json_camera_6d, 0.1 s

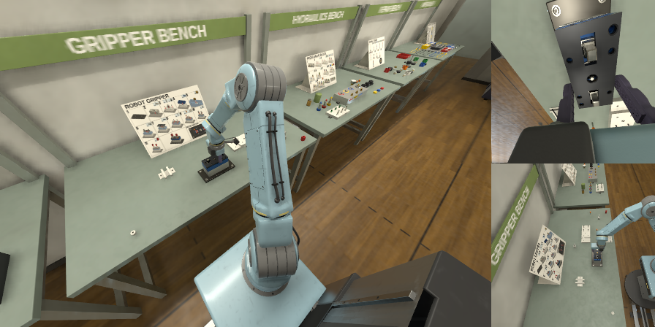R -127 -18 801, 0 69 73, -61 -58 54, 55. Base. Camera 664, 0 -68 -73
{"arm": {"position": [-0.127, -0.018, 0.801], "rotation": [-0.793, 0.441, -0.419, -0.609, -0.578, 0.543], "gripper": 0.055}, "base": [0.000, 0.000, 0.000]}

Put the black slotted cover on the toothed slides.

{"arm": {"position": [-0.127, -0.016, 0.802], "rotation": [-0.793, 0.441, -0.420, -0.609, -0.579, 0.542], "gripper": 0.046}, "base": [0.000, 0.000, 0.000]}
